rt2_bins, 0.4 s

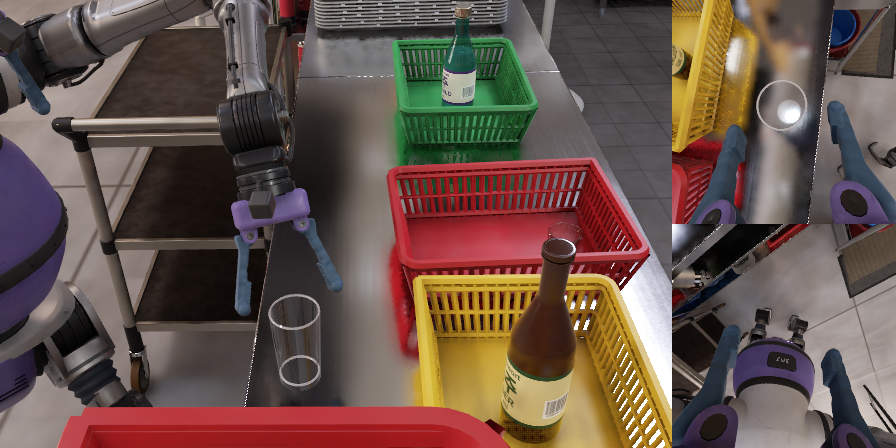R 373 49 323, 0 0 -100, 0 -100 0, 100. L 653 236 114, 49 -22 -84, -41 -91 0, 100. Camera 1202 -174 699, -61 54 -58, 69 73 -4

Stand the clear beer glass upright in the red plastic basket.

0 128 128 128 128 128 128 0 146 120 101 128 128 127 51
